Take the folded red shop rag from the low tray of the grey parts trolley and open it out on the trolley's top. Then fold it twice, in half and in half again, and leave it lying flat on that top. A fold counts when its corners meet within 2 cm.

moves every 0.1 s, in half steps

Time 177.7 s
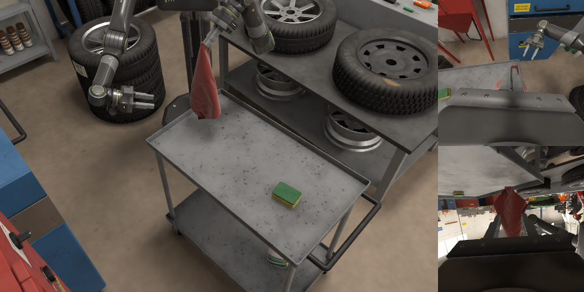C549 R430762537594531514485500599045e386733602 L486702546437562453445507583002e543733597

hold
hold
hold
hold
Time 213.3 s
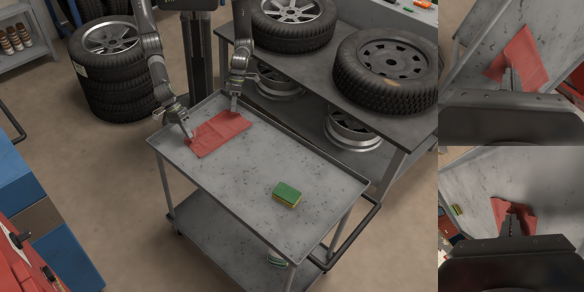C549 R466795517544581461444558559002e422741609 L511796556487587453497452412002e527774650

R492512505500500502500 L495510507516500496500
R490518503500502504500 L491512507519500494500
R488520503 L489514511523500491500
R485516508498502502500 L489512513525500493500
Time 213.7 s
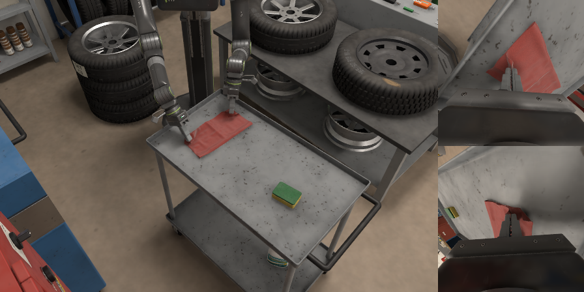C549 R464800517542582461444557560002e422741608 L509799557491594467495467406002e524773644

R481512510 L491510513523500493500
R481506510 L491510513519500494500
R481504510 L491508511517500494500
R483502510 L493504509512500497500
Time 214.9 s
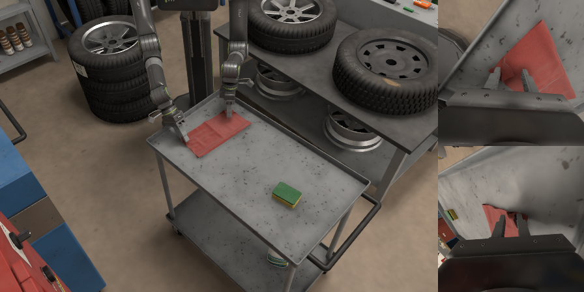C549 R460801517541582460444557560024e420743610 L507801558496599483494483402046e519770636

hold
L500498502
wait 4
R498496504
hold
hold
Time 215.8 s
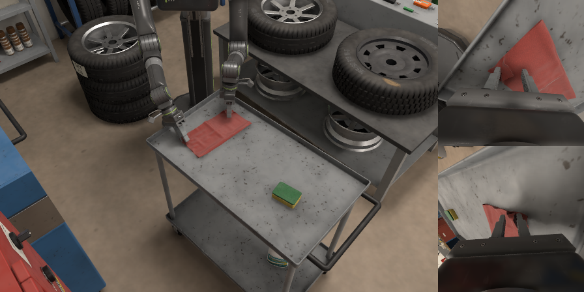C549 R460801517541582460444557560024e420743610 L507801558496599483494483402046e519770636

R497490506 L498500504508500499500
R491482511 L495502509518500496500
R487476513 L493504513520498496500
R487474513500500500496 L494502515518498496500
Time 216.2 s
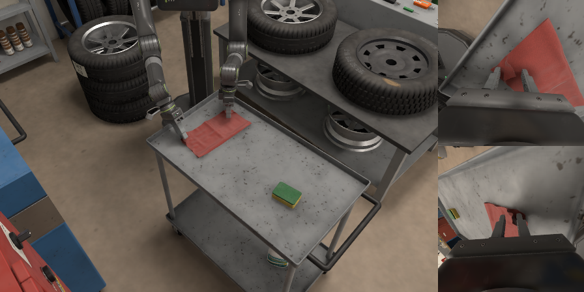C549 R459797519541582460444557560024e419746612 L507802560499600495495495400046e518768632

R499468506502500502500 L496500519512500497500
R512470497504500504476 L498498518
R523486485507500507500 L500496518
R526508483511500513500 L502494516
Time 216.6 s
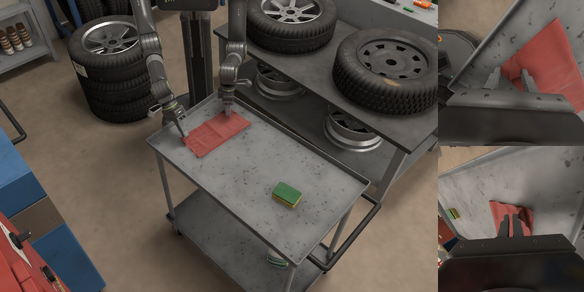C549 R462794517537585464442552562000e421742609 L506802563500600499494498400046e517768633

R519520488511500511500 L502492516
R508528497 L502492518
R495528507500500502500e511434469 L500492518
R487520513e503474488 L500494518
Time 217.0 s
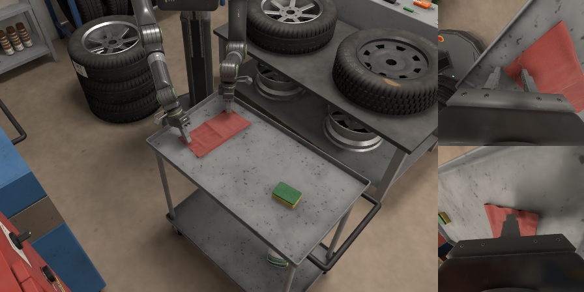C549 R464800515534588467439547564000e425724599 L507800566500600499494498400046e517769636

R486512518e491522509 L500500520
R482506520e485554524 L502502522
R480500520e485554526 L502504520
R482502518e488534517 L500506518
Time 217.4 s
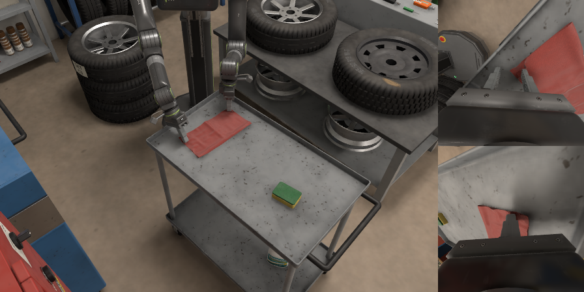C549 R460802518534588467440547564000e423734604 L508801571500600499494499400046e517771639

R487502513e493516507 L500508514
R489500511e494510503 L501508512
R493500509e496502500 L501508510
Re498496496 L499506508
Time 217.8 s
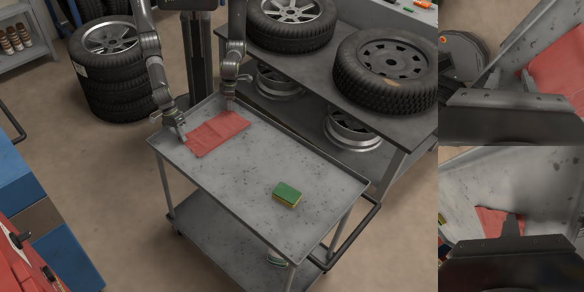C549 R459803519534588467439547564000e421738607 L508803573500600499494499400046e517772642

R498496504 L498504504
hold
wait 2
R498498504
R498502504
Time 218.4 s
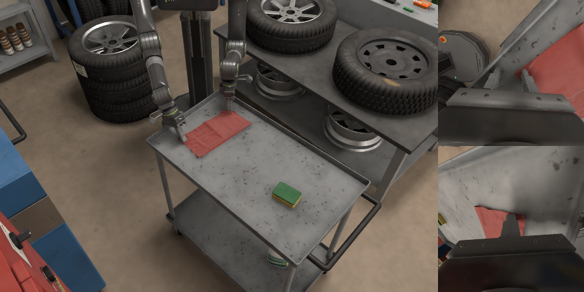C549 R459803519534588467439547564000e421738607 L508804573500600499494499400046e517772643

R500502504 L500500502
R500502504 L500502502
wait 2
L498502500
hold
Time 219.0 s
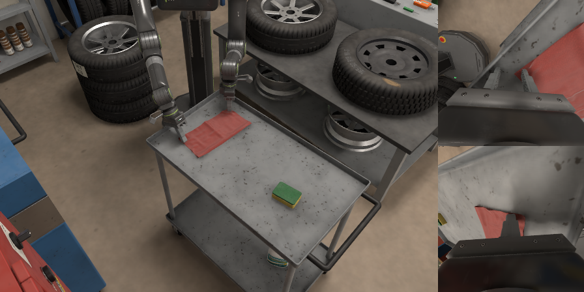C549 R459803518534588467440547564000e421737606 L508804573500600498494498400046e517772643

hold
hold
R498504504
hold
R499502506
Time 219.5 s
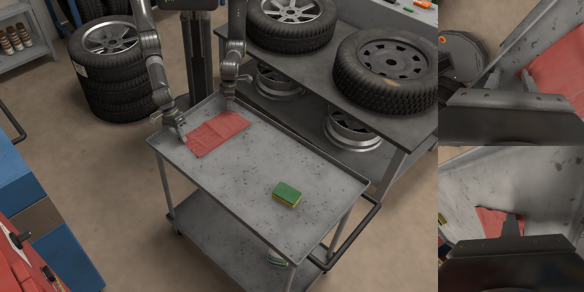C549 R459803518534588467440547564000e421737605 L508804573500600498494498400046e517772643

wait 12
R499504506
hold
R497502506
hold
R499504506
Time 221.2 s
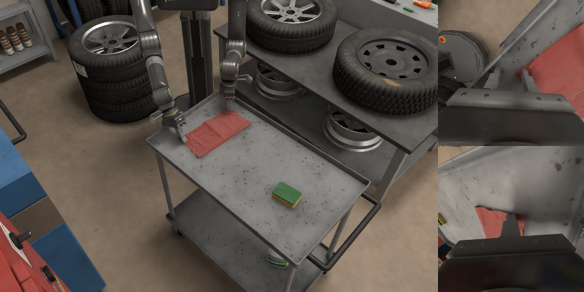C549 R459803518534588467440548564000e421737606 L508804573500600498494498400046e517772643

hold
hold
R499502506
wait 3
R499504506
hold
hold
R497502506
hold
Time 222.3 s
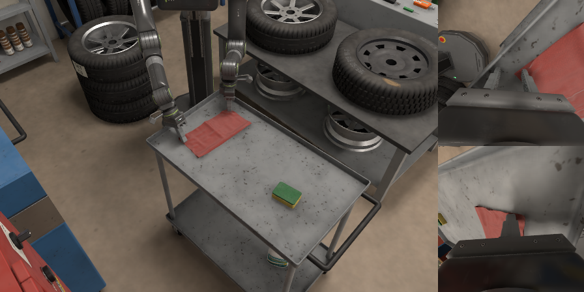C549 R459803518534588467440548564000e421737606 L508804573500600498494498400046e517772643

hold
R497490508 L498488502496500500500
R493474511502500500510 L498474500490502503500
R489454513500500500508 L498460496484504504500
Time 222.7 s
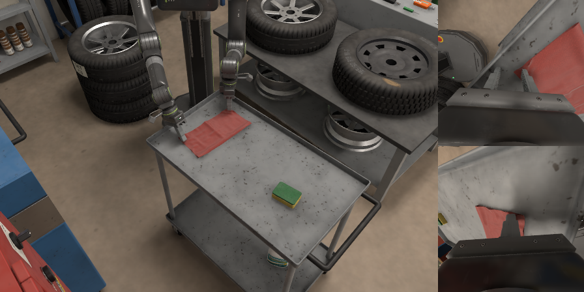C549 R458802519534588467440547564000e421740607 L508803572499600496494496400046e517772644

R484440516498498500540 L499454494482508502507
R474428523494494499540 L501460490486518500500
R463420528492490499540 L502470484490526499513
R463430528492490499540 L502478482492530497500
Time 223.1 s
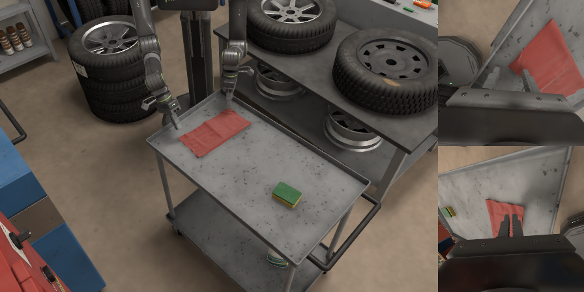C549 R453785523536587465437550560006e418748614 L508793570496599484481484403057e519772643

R472446521494494497540 L504480481493530495508
R485470512496496498540 L504478481494530497500
R494490505498498500540 L504478481492530497506
L504478483492530497500
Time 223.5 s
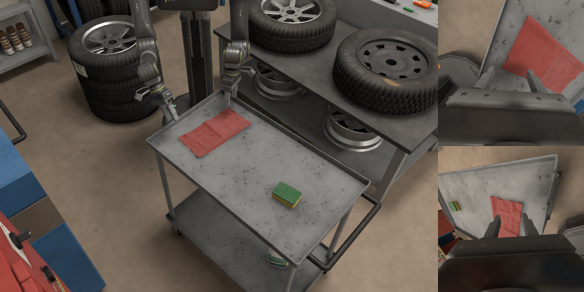C549 R449778526538585463436552556046e416751616 L509789565495598480459479411071e522771639

L502478484492530497505
L502480484493530495500
L502480486493528495504
L501482488494524497500
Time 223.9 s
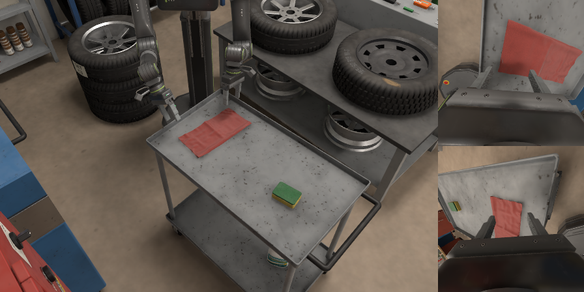C549 R449778526538585463436552556070e416751616 L510785561493597476439476425080e525769636

L501486490496518498500
L500492496498510500500
hold
hold
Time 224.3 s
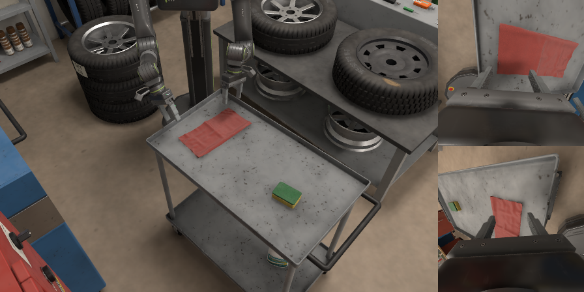C549 R449778526538585463436552556070e416751616 L510783559491596474432475431080e527769635

hold
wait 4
R487498506494492499500 L500510500503502494488
R473498509488482497500 L502522498509504487471
R463498512485478496500 L499528494512506483500
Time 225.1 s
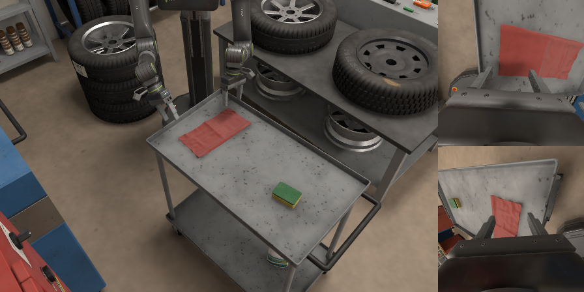C549 R447778527541583462433555549070e413753618 L510786559495597478430481431080e524769634

R459498515483474496500 L499534494514508480460
R457498515481472496500 L501544494514506480471
R457498515481472494500 L502550496512506483484
R458498517481474494500 L502548498507504491500
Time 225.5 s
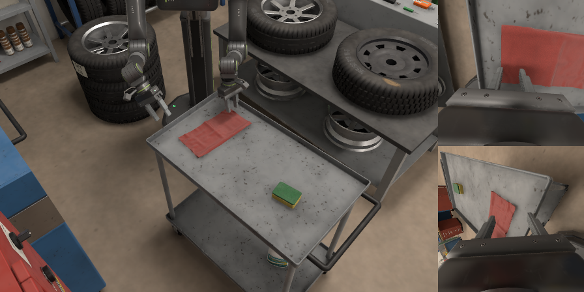C549 R437778530552576461427563526070e402757621 L511796557508599488425498434036e517767631

R458498517481474496500 L500542500
R460498517481472496500 L500524502500500498500
R460498517481472496500
R460498517481474496500 L500498502
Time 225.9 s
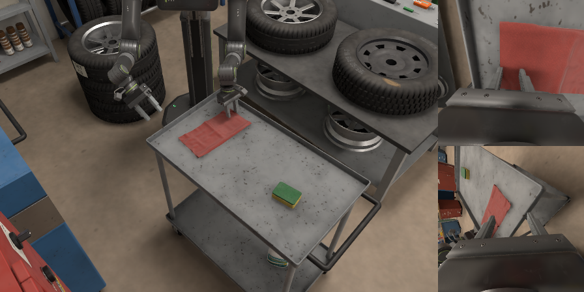C549 R428778533562569462426567501070e391758625 L511802557510599489425500434036e516768632

R460498517481474494500
R466498516483476496500
R471498513488480497500
R485498508494490499500
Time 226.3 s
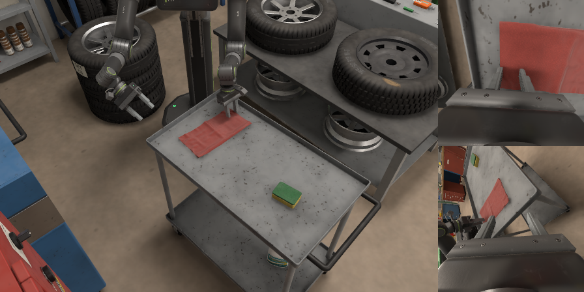C549 R421777536570563465429568481070e382758627 L511801557510599489425500434036e516768633

hold
hold
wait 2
R502498504
hold
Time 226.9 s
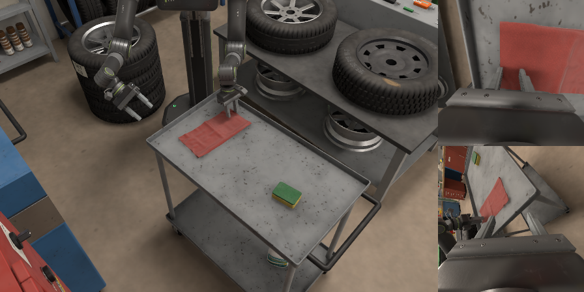C549 R420777536571562466430568478070e381758627 L511801557510599489425500434036e516768633

hold
R502498502
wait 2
L500504500
L498516496500498502500
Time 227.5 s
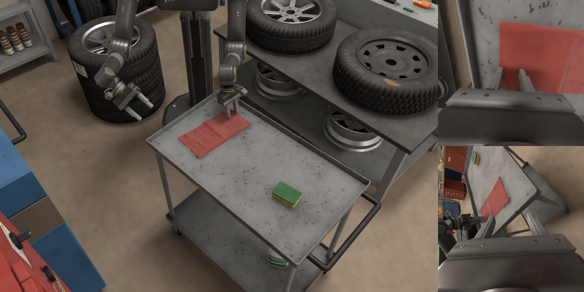C549 R420777536571562466430568478070e381758627 L511802557510599489425500434036e516768633

L498520496
L500512498
L500510502500500500494
L502508500
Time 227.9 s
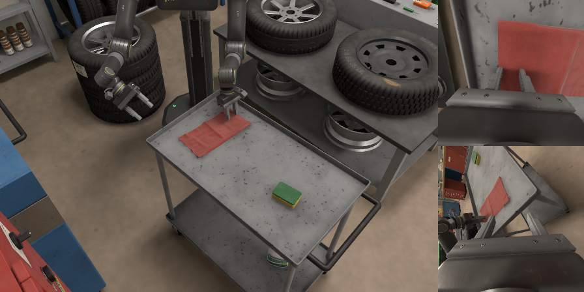C549 R420777536571562466430568478070e381758627 L510804556510599490425500433036e516768632

L502506502500500502490
L500504502500500502490
L500504504500500500490
L500504502498500500490
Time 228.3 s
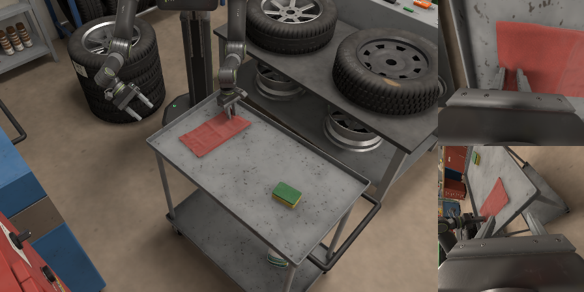C549 R420778536571562466430568478070e382758627 L510804556509599490426500433025e516768632

L502504504498500500490
L500504504500500500495
L500506504500500500492
L502504502
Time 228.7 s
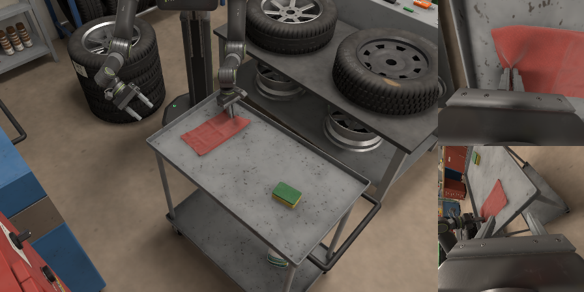C549 R420777536571562466430568478070e381758627 L510804556509599489426500433006e516768632

hold
L500506504500500502495
hold
hold
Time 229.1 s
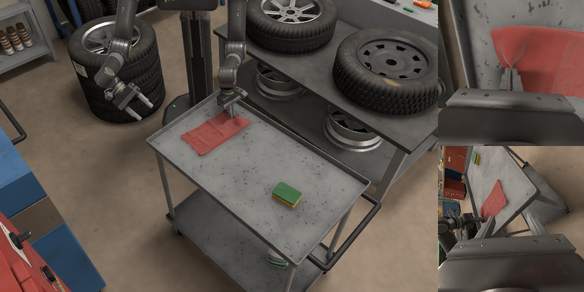C549 R420777536571562466430568478070e381758627 L510804556509599489426499433003e517768632

hold
L500504504
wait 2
L494488499500502502500
L485470492496502504500
L478454482495502507500
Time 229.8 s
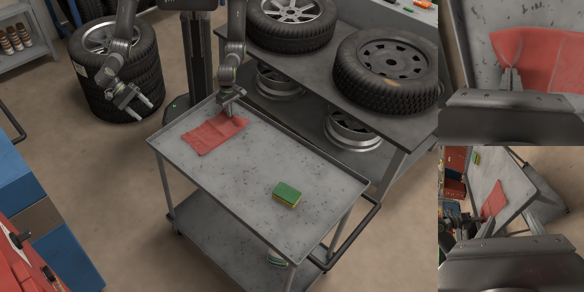C549 R420778536571562466430568478070e381758627 L508800554506599487425496434003e516767631

L474444479493502509500
L471438475491502509500
L469440475491500509500
L467440473493500509500
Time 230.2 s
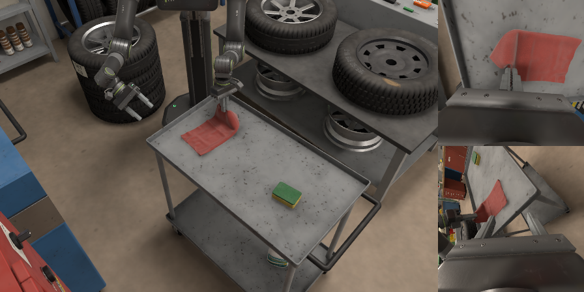C549 R420777536571562466430568478070e381758627 L501787548500598481425487435003e514764625

L467444472495502507500
L464450470
L464456470
L467464473
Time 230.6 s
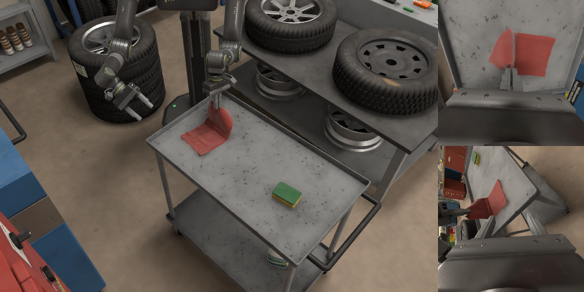C549 R420778536571562466430568479070e381758627 L494777542498598480425485436003e510758616

L474476479
L485488490
L496494498
hold
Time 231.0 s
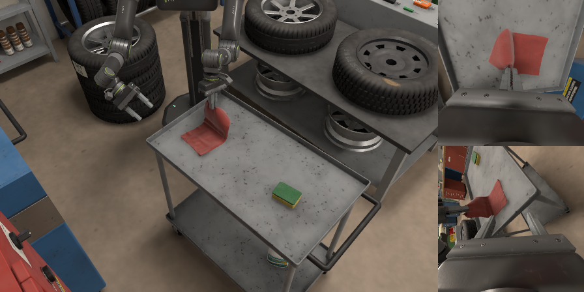C549 R420777536571562466430568478070e381758627 L490774539498598480425485436003e507754613

L502498502
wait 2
L502500502
hold
L502500504
hold
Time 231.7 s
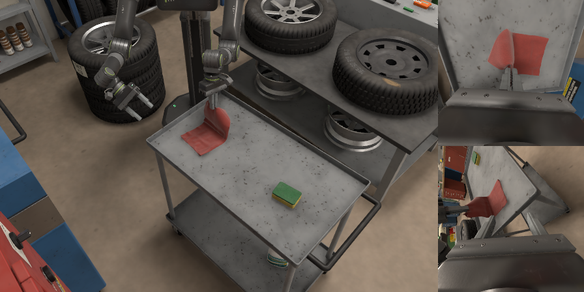C549 R420778536571562466430568478070e381758627 L490774539498598480425485436003e508755613

hold
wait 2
L487502491505498493500
L474508481511496487500
L463522472512498481500
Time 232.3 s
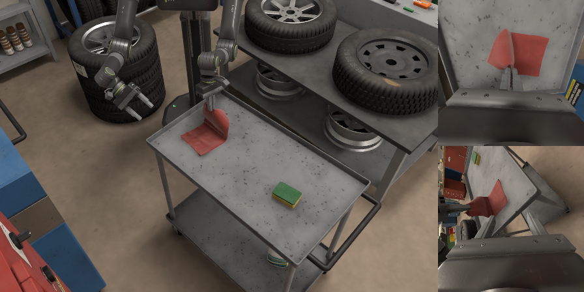C549 R420777536571562466430568478070e381758627 L488775537503599484425492434003e504751610

L460536468512498481500
L460544468506498483500
L462552470501500488500
L467558472495500494500
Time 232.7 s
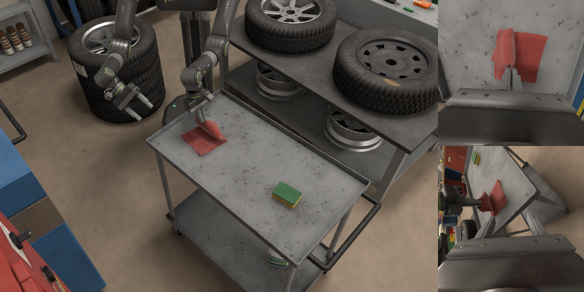C549 R420778536571562466430568478070e381758627 L478786529516598491426506433003e495741603

L469558473492500501500
L475552479490502503500
L482540486489502505500
L491520495
